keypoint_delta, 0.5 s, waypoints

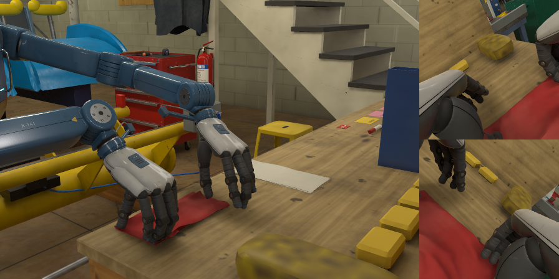R -123 465 887, 6 100 -2, 88 -6 -47, 85, tips 14 -25 171, 30 81 178, 6 82 177, -18 83 173, -40 86 155. L 16 444 1035, -5 99 -16, -66 9 75, 91, tips 21 -36 177, 31 -152 176, 5 -145 181, -17 -122 175, -39 -134 152. Camera 1345, 0 28 96, 100 1 0

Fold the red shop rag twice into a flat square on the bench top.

R499504500497501502505501498t500500500i500501500m500501501 L491495501492499527518506503t500525500i499513502m500506496r499498498l500507502
